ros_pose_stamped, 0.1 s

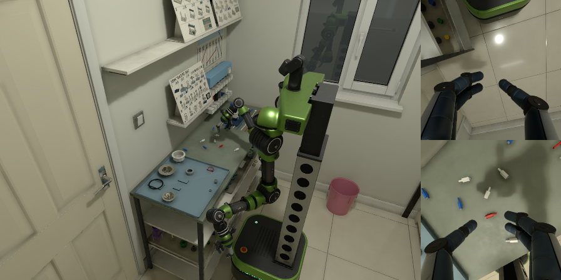R 516 -274 922, 25 -4 -97, -51 -85 -9, 47, tips 0 -33 145, 12 31 146, -12 32 147. L 160 478 676, 0 0 -100, -94 35 0, 26, tips 0 22 146, 12 -21 146, -12 -21 146. Base. Camera -166 1298 1980, 37 -74 -56, -89 -45 0
right_pose: {position: {x: 0.5161, y: -0.2740, z: 0.9225}, orientation: {x: -0.955, y: 0.269, z: -0.126, w: 0.013}}
right_gripper: {position: 0.0473}
right_thumb: {thumb_x: 0.0000, thumb_y: -0.0328, thumb_z: 0.1449}
right_index: {index_x: 0.0115, index_y: 0.0315, index_z: 0.1464}
right_middle: {middle_x: -0.0115, middle_y: 0.0317, middle_z: 0.1465}
left_pose: {position: {x: 0.1603, y: 0.4777, z: 0.6755}, orientation: {x: 0.571, y: -0.821, z: -0.002, w: 0.001}}
left_gripper: {position: 0.0263}
left_thumb: {thumb_x: 0.0000, thumb_y: 0.0224, thumb_z: 0.1457}
left_index: {index_x: 0.0115, index_y: -0.0210, index_z: 0.1463}
left_middle: {middle_x: -0.0115, middle_y: -0.0210, middle_z: 0.1463}
base: {forward: 0.0000, left: 0.0000, turn_left: 0.000}

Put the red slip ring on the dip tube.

right_pose: {position: {x: 0.5016, y: -0.1846, z: 0.9003}, orientation: {x: -0.978, y: 0.191, z: -0.087, w: 0.022}}
right_gripper: {position: 0.0476}
right_thumb: {thumb_x: 0.0000, thumb_y: -0.0330, thumb_z: 0.1450}
right_index: {index_x: 0.0115, index_y: 0.0310, index_z: 0.1464}
right_middle: {middle_x: -0.0115, middle_y: 0.0311, middle_z: 0.1465}
left_gripper: {position: 0.0261}
left_index: {index_x: 0.0115, index_y: -0.0209, index_z: 0.1463}
left_middle: {middle_x: -0.0115, middle_y: -0.0209, middle_z: 0.1463}
base: {forward: 0.0000, left: -0.0001, turn_left: 0.000}
